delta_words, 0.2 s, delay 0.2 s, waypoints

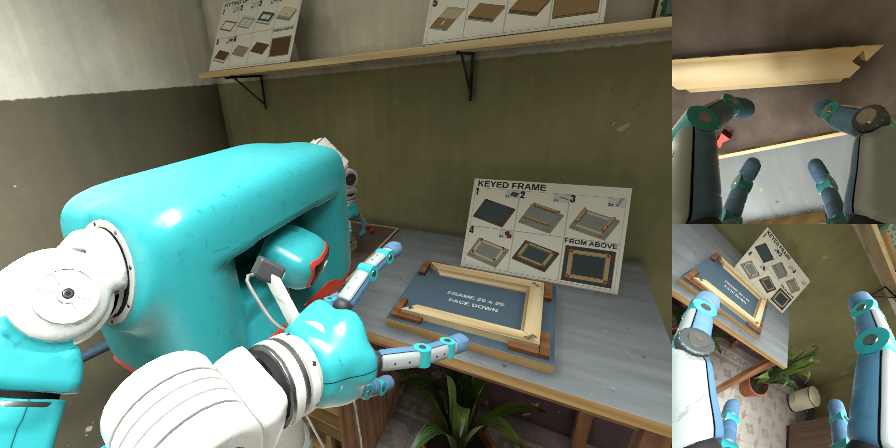R 35 233 294, 64 24 73, 76 -7 -65, 126, tips 0 -73 123, 72 0 123, 0 72 123, -72 0 123. L 6 522 1144, 1 100 3, -3 -3 100, 68, tips 0 41 123, 41 0 123, 0 -40 124, -41 0 123. Base. Camera 620, -3 39 92, 100 8 0

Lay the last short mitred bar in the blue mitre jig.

R right 1 up 1 L left 27 down 15 tipnear 2 ccw 4 tipleft 1 open 1t500500500i500500500m500500500r500500500 B499500500
